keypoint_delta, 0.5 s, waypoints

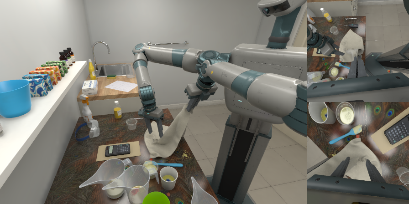R 12 586 732, 18 98 3, -80 13 59, 66. L 181 397 687, -16 90 41, 93 0 36, 2. Camera 1508, 0 46 89, 100 0 0

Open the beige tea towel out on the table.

R498580447457515490460494496 L500500500503500501495500498
